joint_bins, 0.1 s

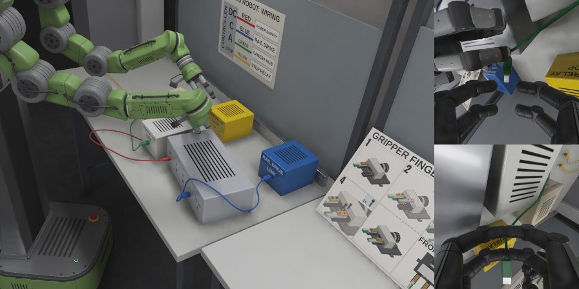R joints 0 27 39 31 91 -122 -80, 620 -13 946, -6 74 -67, -61 50 61, 0, tips 18 -6 129, 18 4 129, -18 7 131, -18 -8 131. L joints -7 -1 52 68 50 -87 -46, 669 21 1004, 61 -48 -63, 6 82 -57, 24, tips 18 20 131, 18 -20 131, -18 -19 130, -18 20 130. Torso joints 709. Base. Camera 710 -1270 1726, 0 82 -57, 100 5 7

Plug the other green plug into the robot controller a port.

128 128 128 128 128 128 128 0 128 128 128 128 128 128 128 128 128 128 128 128 129 126 130 130 130 125 129 48 128 128 128 128 128 128 128 128 128 128 128 128 128 128 128 128
